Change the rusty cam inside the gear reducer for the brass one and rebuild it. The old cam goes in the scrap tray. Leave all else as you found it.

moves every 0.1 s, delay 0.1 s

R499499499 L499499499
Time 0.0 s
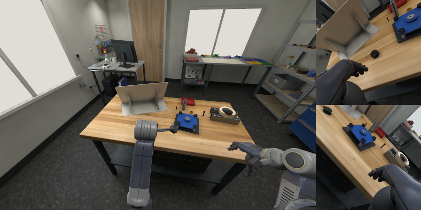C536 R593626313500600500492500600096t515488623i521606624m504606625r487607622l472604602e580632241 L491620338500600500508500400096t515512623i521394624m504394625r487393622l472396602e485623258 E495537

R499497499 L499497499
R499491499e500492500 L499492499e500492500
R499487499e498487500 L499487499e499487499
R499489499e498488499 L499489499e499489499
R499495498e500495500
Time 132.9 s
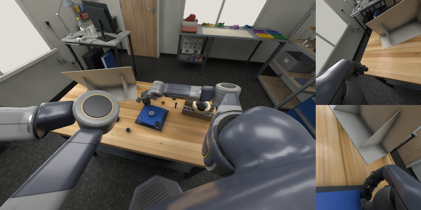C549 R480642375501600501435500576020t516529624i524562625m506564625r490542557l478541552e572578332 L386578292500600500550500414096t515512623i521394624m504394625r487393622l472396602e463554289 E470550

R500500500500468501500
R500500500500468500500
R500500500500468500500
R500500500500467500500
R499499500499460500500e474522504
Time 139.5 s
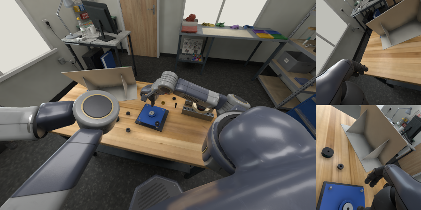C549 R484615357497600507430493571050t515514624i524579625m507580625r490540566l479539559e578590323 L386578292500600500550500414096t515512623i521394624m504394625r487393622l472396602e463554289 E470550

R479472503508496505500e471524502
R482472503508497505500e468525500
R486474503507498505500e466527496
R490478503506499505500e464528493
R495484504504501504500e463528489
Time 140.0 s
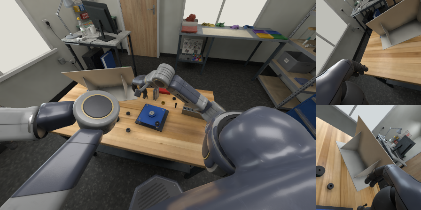C549 R474600360486597520427477564050t515514624i524579625m507580625r490540566l479539559e562603324 L386579292500600500550500414096t515512623i521394624m504394625r487393622l472396602e463554289 E470550

R501492504501502502500e464527485
R505500503499503501500e466525481
R509509501497503499500e469523478
R513516499496503497500e472521476
R515522497494504496500e475519475
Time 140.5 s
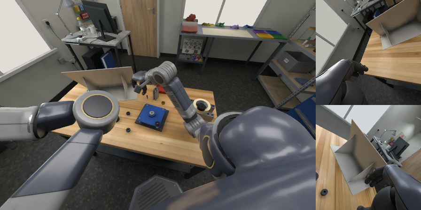C549 R475598362484596521430474566050t515514624i524579625m507580625r490540566l479539559e544617315 L386578292500600500550500414096t515512623i521394624m504394625r487393622l472396602e463554289 E470550

R516526495493504495500e479516475
R517527493492503494500e484513476
R517527491492502494500e488511479
R516525490493502495500e491509481
R514521491494501495500e493507485
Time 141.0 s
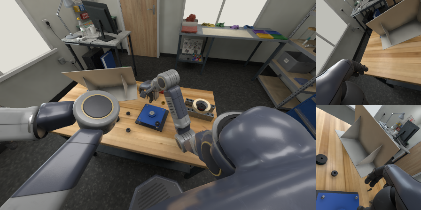C549 R484612359493599508432490573050t515514624i524579625m507580625r490540566l479539559e533626301 L386579292500600500550500414096t515512623i521394624m504394625r487393622l472396602e463554289 E470550

R511516492495501495500e495504489
R507510494497501497500e496502493
R504505497
hold
R500499499500500500500
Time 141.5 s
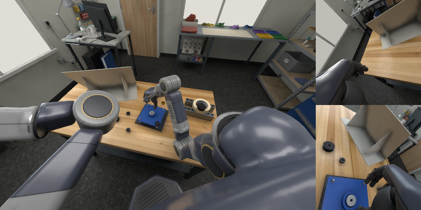C549 R490620356500600500433500574050t515514624i524579625m507580625r490540566l479539559e531628295 L386578292500600500550500414096t515512623i521394624m504394625r487393622l472396602e463554289 E470550

hold
hold
R502503494500519500500t500502500i500499500m500499500
R505506488500539500500t500507500i500497500m500497500r500500499
R508509482500546500500t499503500i500498500r499500500
R510511479500546499500t500505500i500497500m500497500
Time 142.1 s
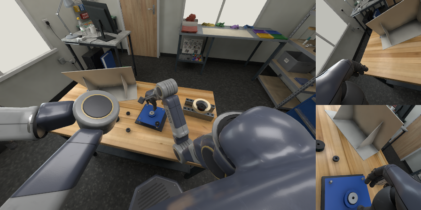C549 R491622353500600500457500590047t516516624i524578625m507578625r490540566l479539559e531630290 L386578292500600500550500414096t515512623i521394624m504394625r487393622l472396602e463554289 E470550

R511515476500546499500t500499500i500499500m500499500r500500501
R512516474500544500500i500501500
R510513480500534499500i500501500m500501500
R506509488500522499500e495500494
R504507492500517500500t500499500e488500489
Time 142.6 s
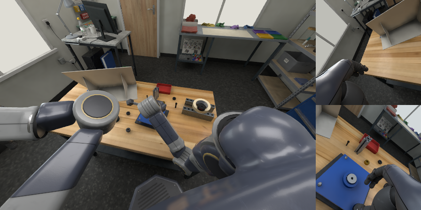C549 R496629342500600500534500594044t515518624i524577625m507576625r490540566l479539559e531632281 L386578292500600500550500414096t515512623i521394624m504394625r487393622l472396602e463554289 E470550

R503506492500516500500e482500483
R503506492500515499500e480499481
R503507492500516499500e479497481
R503510493500522500500e473495480
R503512495500528500500e466491480
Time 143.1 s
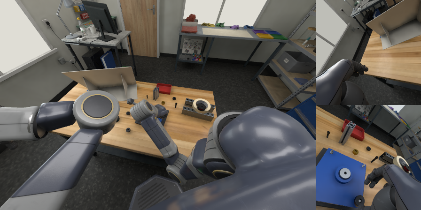C549 R498633338500600500561500579045t515517624i524577625m507577625r490540566l479539559e523632272 L386579292500600500550500414096t515512623i521394624m504394625r487393622l472396602e463554289 E470550

R502510495499523500500e472491485
R501505497499511500500e486495493
R501501499
hold
hold
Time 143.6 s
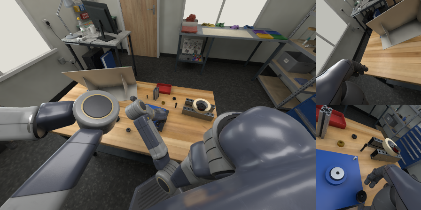C549 R499637337500600500582500557045t515517624i524577625m507577625r490540566l479539559e512629266 L386579292500600500550500414096t515512623i521394624m504394625r487393622l472396602e463554289 E470550

hold
R500503499t500505500i500496500m500496500
R500507499i500495500m500495500e502500495
R501510499t500505500i500495500m500495500e501500492
R501511499t500505500i500495500m500495500e501500492
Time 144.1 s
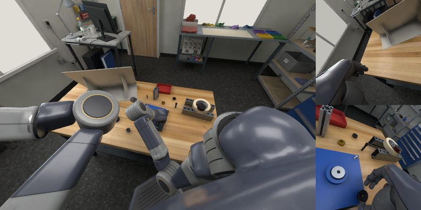C549 R499640337500600499582500557037t515521625i524573625m507573625r490540566l479539559e513629265 L386579292500600500550500414096t515512623i521394624m504394625r487393622l472396602e463554289 E470550

R501508500501500500500t500504500i500495500m500495500e500500495
Rt500504500i500495500m500495500
R500500499t500505500i500495500m500495500
Rt500502500i500495500m500495500
Rt500499500i500494500m500495500
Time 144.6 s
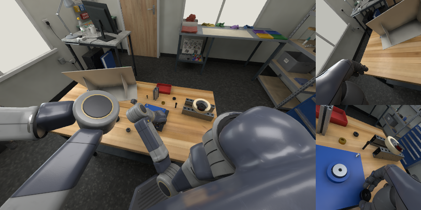C549 R499642337500600500582500557024t515526625i524565626m507566625r490540566l479539559e513629263 L386578292500600500550500414096t515512623i521394624m504394625r487393622l472396602e463554289 E470550

Ri500497500m499500500
Rt500509498i499497499m499497499r500500499
Rt501516496i499495497m500494497r500500497l500501498
R500499499500497500500i499494498l501500497
R500499499500484500500t501513497r500500497l501501497e512504494
R501499499500468500500r500500497l501501498
